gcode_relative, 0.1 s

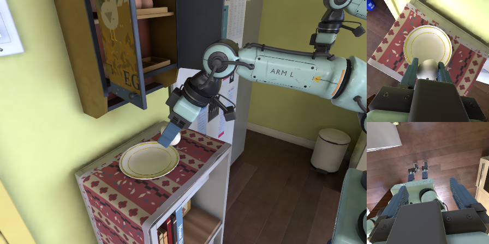R 286 -174 155, 0 0 -100, 0 -100 0, 94. L 497 428 100, 49 20 -85, 37 -93 0, 42. Camera 182 772 394, 54 -69 -49, -80 -60 -2

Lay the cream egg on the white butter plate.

T2 G91 G1 X9.8 Y3.8 Z-14.1 A-0.6 B1.5 C0.0 S38.6
